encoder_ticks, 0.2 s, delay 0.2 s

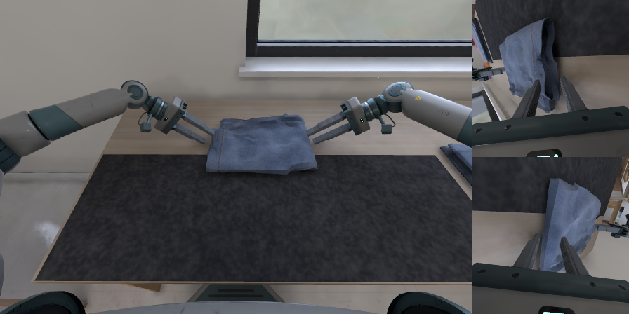R joints 70 58 -81 82 -49 65 -172, 629 -281 41, 0 77 -64, 0 64 77, 46. L joints 71 46 -81 94 116 -53 32, 628 107 43, -1 -75 -66, 0 66 -75, 46. Torso joints 635. Base. Head 0 52. Camera 131 0 553, 62 0 -79, 0 -100 0
2847,2709,1124,2985,1493,2793,91,46,2852,2571,1125,3114,3369,1440,2409,46,635,0,0,2048,2049,2635

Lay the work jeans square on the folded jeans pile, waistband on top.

2719,2689,1300,2957,1466,2847,84,46,2789,2573,1168,3087,3452,1470,2308,46,635,0,0,2048,2049,2635
